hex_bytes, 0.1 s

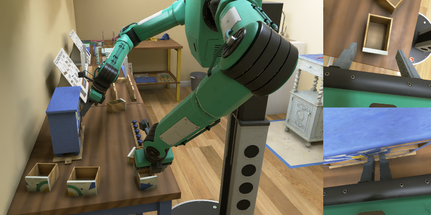R -339 496 1125, -56 82 -11, -20 0 98, 10. L -36 545 772, -16 84 53, 96 0 29, 79. Base. Camera 625, 0 39 92, 100 -1 0

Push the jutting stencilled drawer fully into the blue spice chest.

7F58037F6800800800E86800800800800800800483800800800
